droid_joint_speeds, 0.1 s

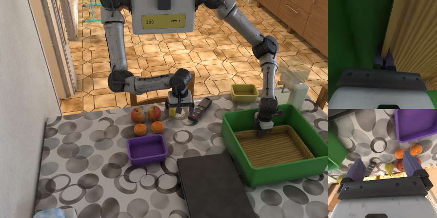R joints 35 1 -50 95 29 -115 57, 447 33 221, 0 0 -100, 0 -100 0, 94. L joints 18 51 -43 80 55 -68 -67, 426 448 30, 0 0 -100, 100 10 0, 4. Torso joints 479. Camera 1446 -133 1083, -76 7 -64, 10 100 0

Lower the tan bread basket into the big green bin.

[0.00, 0.00, 0.00, 0.01, 0.00, 0.00, 0.00, 0.00, -0.01, 0.00, 0.00, 0.00, 0.00, 0.01, 0.00, 0.75, -0.001]
